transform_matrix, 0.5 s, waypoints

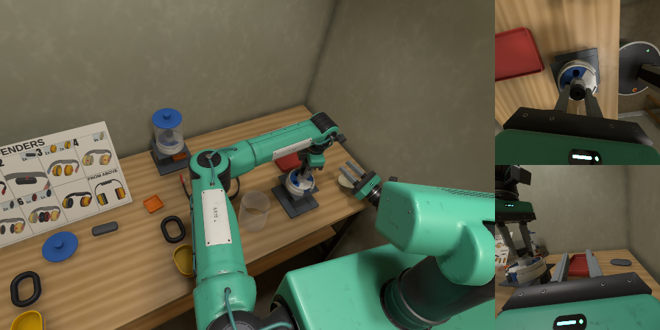R 570 -334 142, 88 45 18, 45 -89 0, 33. L 566 -157 168, 1 0 -100, -99 16 -1, 29. Base. Camera 10 311 995, 58 -26 -77, -29 -95 10
right matrix: -0.160 0.453 0.877 0.570 -0.080 -0.892 0.446 -0.334 0.984 0.001 0.179 0.142; gripper: 0.033
left matrix: -0.161 -0.987 0.007 0.566 -0.987 0.161 0.003 -0.157 -0.004 -0.006 -1.000 0.168; gripper: 0.029
base: 0.000 0.000 0.000

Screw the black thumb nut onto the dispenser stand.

right matrix: -0.160 0.453 0.877 0.570 -0.079 -0.892 0.446 -0.334 0.984 0.003 0.179 0.142
left matrix: -0.161 -0.987 -0.005 0.565 -0.987 0.161 -0.001 -0.156 0.002 0.004 -1.000 0.166; gripper: 0.019
